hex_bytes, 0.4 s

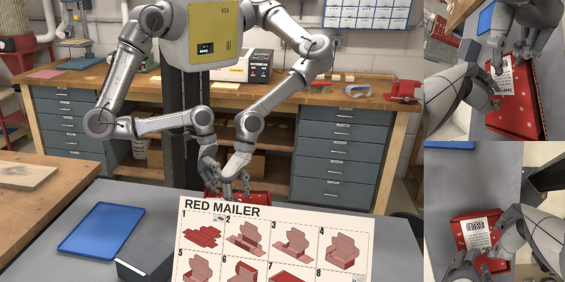R 23 626 960, 53 56 -63, -36 83 43, 28, tips 13 19 134, 16 81 135, 6 47 80, -11 43 71. L 88 629 906, 37 92 -10, 83 -28 48, 21, tips 16 -32 134, 25 -68 135, 6 -70 135, -11 -70 131. Base. Camera 1568, 0 43 90, 100 1 0

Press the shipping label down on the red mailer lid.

7F681E818800800800B578057EA8018018177FE8008008008008008008307E2884800800800C9880480C8018007F2804800808802800800800800800800
